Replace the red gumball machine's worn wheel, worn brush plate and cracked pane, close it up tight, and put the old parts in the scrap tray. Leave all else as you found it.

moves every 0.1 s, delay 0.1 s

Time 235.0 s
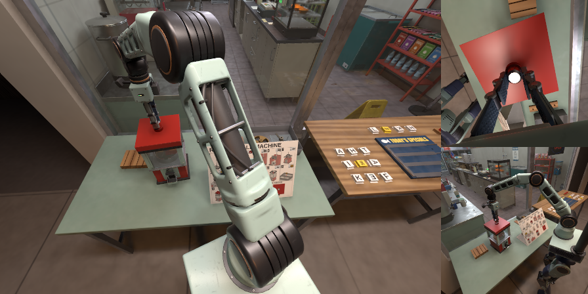C549 R432618386499600501496499600028e486527320

hold
hold
R500501498499498499514
R500501498499492499508
R500501499500472500500
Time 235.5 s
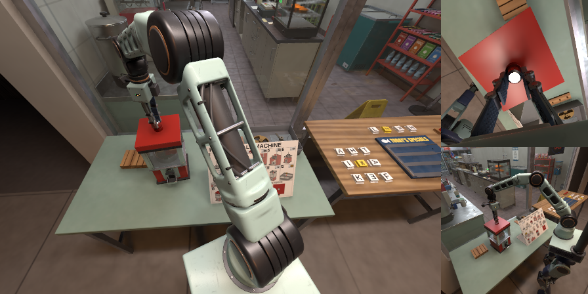C549 R432618385500600500506500600034e485527320

R500500500500452501500
R500499500500443500500
R500500500500442500500
R500500500500441500500e512503510
R500500501500441500500
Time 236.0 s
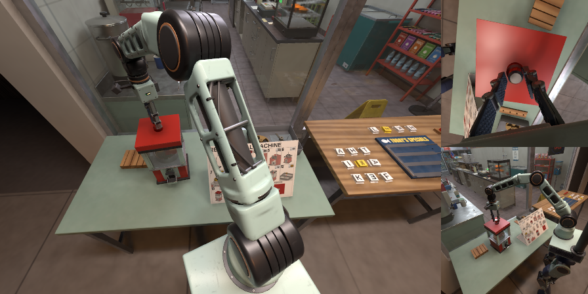C549 R431618386500600500423500564036e491528324

R500500501500442500500
R499500499500441500500
R500500499500440500500
R501500500500442500500e511505511
R501501500500441500500
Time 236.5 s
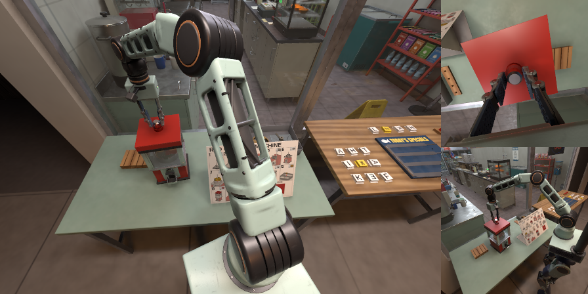C549 R430618386500600500408500460036e496530329

R500501500500442500500
R500500500500441500500
R500499500500440500500
R500500500500442500500e509509511
R499501500500441500500
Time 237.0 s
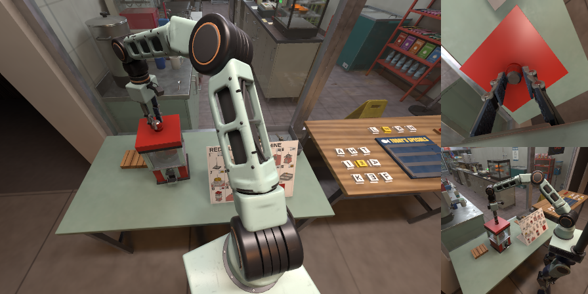C549 R431618385500600500483500401036e500532332

R500500501500442500500
R501500501500442500500
R500500500500441500500e508511511
R500501500500441500500
R499501500500441500500
